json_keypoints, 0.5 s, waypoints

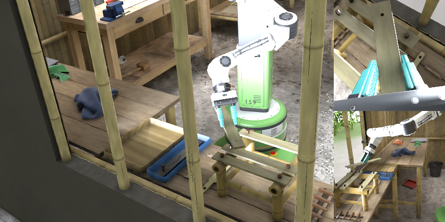R 929 80 269, 56 29 -78, 47 -89 1, 43. Camera 2348 442 1190, -79 -35 -50, -34 93 -11
{"arm": {"points": [862.1, 45.0, 362.6, 914.3, 107.5, 269.0, 943.7, 51.6, 269.4]}}

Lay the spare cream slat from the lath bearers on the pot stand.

{"arm": {"points": [919.0, 149.2, 351.3, 931.8, 228.2, 258.0, 978.7, 203.0, 258.3]}}
